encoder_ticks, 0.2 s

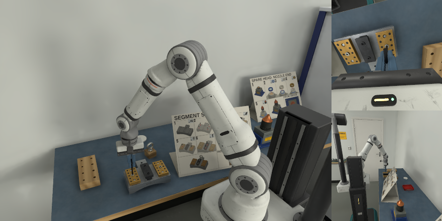R joints 58 30 114 0 35 -135, 317 -407 123, 1 0 -100, 97 -22 1, 5. Torso joints 588. Base. Camera 543 343 806, -41 -78 -47, -88 47 0
2706,2391,3348,2050,2449,510,5,588,0,0,2048

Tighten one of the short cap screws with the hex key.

2706,2396,3348,2051,2444,510,0,588,0,0,2048
